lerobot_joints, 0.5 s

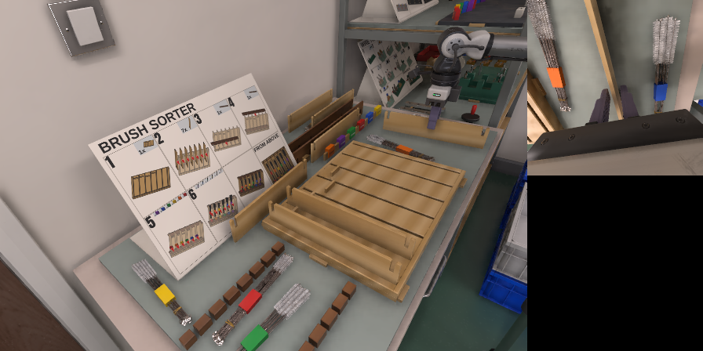R joints 108 85 -87 131 -92 95 -162, 507 -249 863, 1 0 -100, 7 -100 0, 20. Torso joints 604. Base. Camera 312 673 1308, 58 -57 -58, -75 -65 -10
{"j1.pos": 108.5, "j2.pos": 84.8, "j3.pos": -87.2, "j4.pos": 130.8, "j5.pos": -92.2, "j6.pos": 95.0, "j7.pos": -161.9, "grip.pos": 18, "t1.pos": 603.5, "forward.pos": 0.0, "left.pos": 0.0, "turn_left.pos": 0.0}

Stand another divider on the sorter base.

{"j1.pos": 108.5, "j2.pos": 84.8, "j3.pos": -87.2, "j4.pos": 130.8, "j5.pos": -92.2, "j6.pos": 95.0, "j7.pos": -161.9, "grip.pos": 0, "t1.pos": 603.5, "forward.pos": 0.0, "left.pos": 0.0, "turn_left.pos": 0.0}
